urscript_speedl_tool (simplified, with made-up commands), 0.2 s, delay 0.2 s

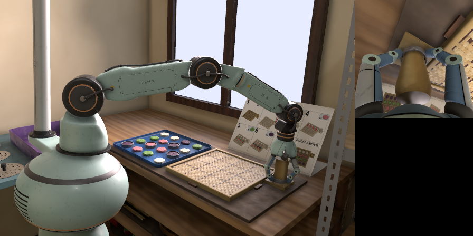R 397 506 1050, -1 100 1, -69 -1 72, 54, tips 0 -35 146, 30 17 147, -31 18 146. Base. Camera 1349, 1 26 96, 100 -2 0

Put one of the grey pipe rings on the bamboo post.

speedl(in_tool([0.000, 0.000, 0.000, 0.00, 0.00, 0.00]), a=5)
rq_move(141)
set_thumb([0.000, -0.024, 0.000])
set_index([0.019, 0.012, 0.000])
set_middle([-0.019, 0.017, 0.000])
set_base([0.000, 0.000, 0.00])
